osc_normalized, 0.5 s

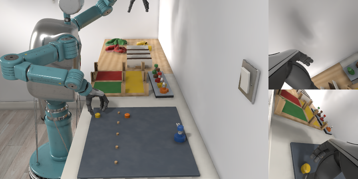R 210 -487 45, 3 2 -100, 87 48 3, 41, tips 15 19 124, 22 75 125, 4 75 125. L 562 81 413, 0 0 -100, -100 0 0, 96, tips 15 12 123, 21 -106 124, 4 -106 125. Base. Camera 103 -1614 652, 23 88 -41, 97 -25 0

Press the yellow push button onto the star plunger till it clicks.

[0.003, -0.002, -0.041, 0.000, 0.000, 0.000, 0.13, 0.000, 0.000, 0.000, 0.000, 0.000, 0.000, 0.000, 0.000, 0.000, 0.000, 0.000, 0.000, 0.000, 0.000, 0.000, -1.00, 0.000, 0.000, 0.000, 0.000, 0.000, 0.000, 0.000, 0.000, 0.000, 0.000, 0.000, 0.000]
